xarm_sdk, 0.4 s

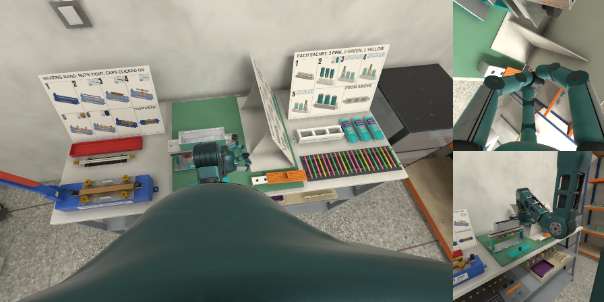R 408 -104 167, 35 -70 -62, 2 -65 76, 12, tips 0 -2 150, 18 10 152, -17 10 151. Base. Head -7 62. Camera 94 -8 823, 47 -6 -88, -12 -99 0
arm.set_servo_cartesian([408.2, -104.0, 167.1, 129.3, -12.2, 16.6])
arm.set_gripper_position(67)
arm.move_thumb(0.0, -2.0, 150.4)
arm.move_index(17.8, 10.3, 151.6)
arm.move_middle(-17.1, 9.9, 151.1)
base.move(0.0, 0.0, 0.0)
head.move(-7.0, 62.0)

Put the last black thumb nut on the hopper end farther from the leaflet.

arm.set_servo_cartesian([417.9, -86.7, 191.6, 111.6, 4.6, 36.9])
arm.set_gripper_position(1)
arm.move_thumb(0.0, 1.2, 148.6)
arm.move_index(6.6, 7.2, 147.0)
arm.move_middle(-6.3, 5.0, 145.7)
